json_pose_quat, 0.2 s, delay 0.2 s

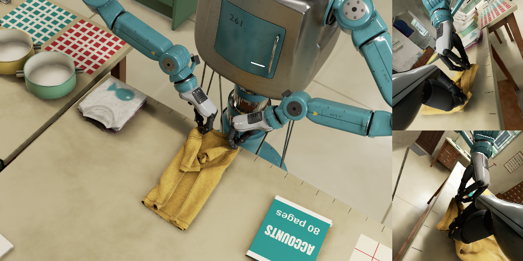R 319 -3 847, 2 9 -100, 20 98 9, 0, tips 14 38 125, 21 51 126, 3 50 125. L 311 104 852, 8 -12 -99, -56 82 -14, 0, tips 12 -45 123, 21 -46 124, 1 -51 127. Base. Camera 1328 477 2166, -57 -29 -77, -54 84 9
{"right": {"position": [0.319, -0.003, 0.847], "rotation": [0.004, 0.100, 0.994, 0.044], "gripper": 0.000, "thumb": [0.014, 0.038, 0.125], "index": [0.021, 0.051, 0.126], "middle": [0.003, 0.050, 0.125]}, "left": {"position": [0.311, 0.104, 0.852], "rotation": [0.020, -0.294, 0.953, -0.068], "gripper": 0.000, "thumb": [0.012, -0.045, 0.123], "index": [0.021, -0.046, 0.124], "middle": [0.001, -0.051, 0.127]}, "base": [0.000, 0.000, 0.000]}

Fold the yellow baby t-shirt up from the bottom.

{"right": {"position": [0.333, -0.002, 0.871], "rotation": [0.002, 0.110, 0.993, 0.041], "thumb": [0.019, 0.074, 0.107], "index": [0.018, 0.028, 0.114], "middle": [0.005, 0.040, 0.119]}, "left": {"position": [0.325, 0.104, 0.876], "rotation": [0.017, -0.298, 0.953, -0.057], "thumb": [0.019, -0.074, 0.108], "index": [0.018, -0.026, 0.113], "middle": [0.005, -0.038, 0.119]}}
